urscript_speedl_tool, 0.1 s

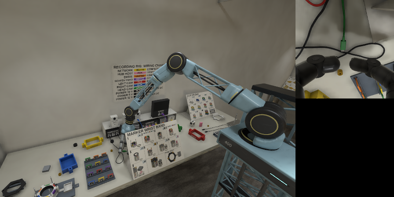R -138 759 883, -16 98 -13, 6 -13 -99, 14, tips 0 -20 158, 30 122 160, 0 18 160, -30 123 159. Base. Camera 1636, 2 39 92, 100 -5 0

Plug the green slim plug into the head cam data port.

speedl(in_tool([0.001, -0.002, 0.026, 0.00, 0.00, 0.00]), a=5)
rq_move(230)
set_thumb([0.000, 0.000, 0.000])
set_index([0.000, 0.000, 0.000])
set_middle([0.000, 0.000, 0.000])
set_ring([0.000, 0.000, 0.000])
set_base([0.000, 0.000, 0.00])
